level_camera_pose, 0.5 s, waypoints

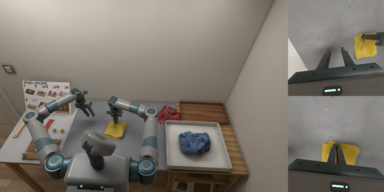R -227 1332 1017, 0 100 0, 97 0 -25, 5. L -439 1257 1032, 26 97 -1, 95 -26 -18, 44. Base. Camera 1349, 1 70 71, 100 -2 0
R443833504500600500597500475005 L390814508526597499595474482044 B500500500

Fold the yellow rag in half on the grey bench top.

R444831503498600504597503475000
